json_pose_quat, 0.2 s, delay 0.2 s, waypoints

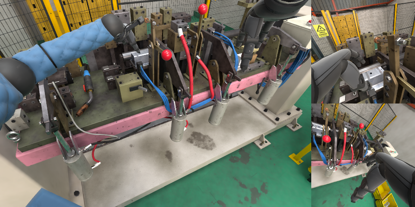R 538 -47 359, 0 0 -100, 100 0 0, 96, tips 17 -13 122, 29 106 124, 6 107 125, -18 107 121. L 733 357 236, 48 -20 -85, -70 -67 -24, 63, tips 17 -7 123, 27 -86 124, 6 -86 125, -13 -40 67. Camera 102 29 553, 68 24 -70, 34 -94 0
{"right": {"position": [0.538, -0.047, 0.359], "rotation": [0.000, -0.707, -0.708, 0.001], "gripper": 0.096, "thumb": [0.017, -0.013, 0.122], "index": [0.029, 0.106, 0.124], "middle": [0.006, 0.107, 0.125], "ring": [-0.018, 0.107, 0.121]}, "left": {"position": [0.733, 0.357, 0.236], "rotation": [0.012, -0.871, 0.408, -0.272], "gripper": 0.063, "thumb": [0.017, -0.007, 0.123], "index": [0.027, -0.086, 0.124], "middle": [0.006, -0.086, 0.125], "ring": [-0.013, -0.040, 0.067]}}

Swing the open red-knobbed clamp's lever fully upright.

{"right": {"position": [0.539, -0.048, 0.358]}, "left": {"position": [0.707, 0.329, 0.253], "rotation": [0.061, -0.848, 0.427, -0.307], "index": [0.028, -0.087, 0.124], "middle": [0.006, -0.087, 0.125], "ring": [-0.013, -0.041, 0.067]}}
